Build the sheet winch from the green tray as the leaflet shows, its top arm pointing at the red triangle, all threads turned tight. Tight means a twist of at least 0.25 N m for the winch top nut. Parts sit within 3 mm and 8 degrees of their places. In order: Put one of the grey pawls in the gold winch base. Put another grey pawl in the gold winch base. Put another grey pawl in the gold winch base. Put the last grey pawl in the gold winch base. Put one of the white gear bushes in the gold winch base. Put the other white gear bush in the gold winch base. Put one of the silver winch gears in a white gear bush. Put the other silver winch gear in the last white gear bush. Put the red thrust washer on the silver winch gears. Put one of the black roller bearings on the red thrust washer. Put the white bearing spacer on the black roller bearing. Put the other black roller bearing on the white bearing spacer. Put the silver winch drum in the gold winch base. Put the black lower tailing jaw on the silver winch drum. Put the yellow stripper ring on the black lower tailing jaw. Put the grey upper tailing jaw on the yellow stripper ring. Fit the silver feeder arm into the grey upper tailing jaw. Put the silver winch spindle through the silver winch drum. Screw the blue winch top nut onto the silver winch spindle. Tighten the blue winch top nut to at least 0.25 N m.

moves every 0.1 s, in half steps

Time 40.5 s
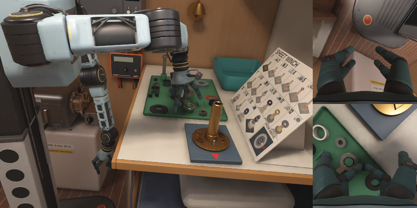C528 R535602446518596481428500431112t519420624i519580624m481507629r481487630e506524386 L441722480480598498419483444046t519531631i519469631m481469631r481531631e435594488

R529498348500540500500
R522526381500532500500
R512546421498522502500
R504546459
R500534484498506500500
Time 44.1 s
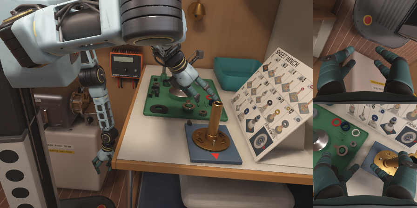C528 R540584428554578532551500414112t519420624i519580624m481521631r481478631e500508342 L441722480480598499419483444046t519531631i519469631m481469631r481531631e435594487

R494624501
R494600501
R494566501
R496538499
hold
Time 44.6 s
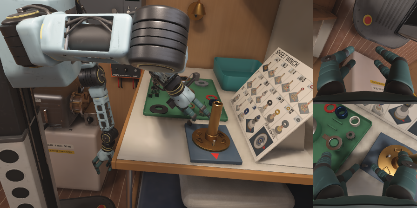C528 R539600428554578533552500415112t519420624i519580624m481521631r481478631e503520344 L441722480480598498419483444046t519531631i519469631m481469631r481531631e434594487

hold
hold
hold
R498500500
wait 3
R500506502
R500512502e504502510
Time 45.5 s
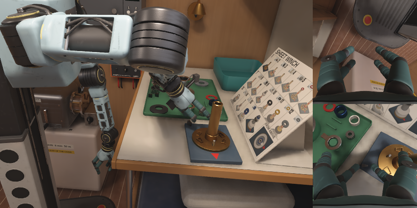C528 R539601428554578533552500415112t519420624i519580624m481521631r481478631e503521344 L441722480480598498419483444046t519531631i519469631m481469631r481531631e434594487

R500522502
R500526502
R498524502
R500518500
hold
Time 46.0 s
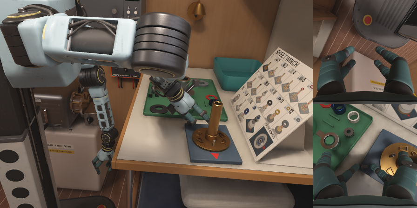C528 R540606429554578533552500415112t519420624i519580624m481521631r481478631e504523346 L441722480480598498419483444046t519531631i519469631m481469631r481531631e434594487

hold
hold
hold
Rm500493501r500507501
hold
Rm500493500r500507501
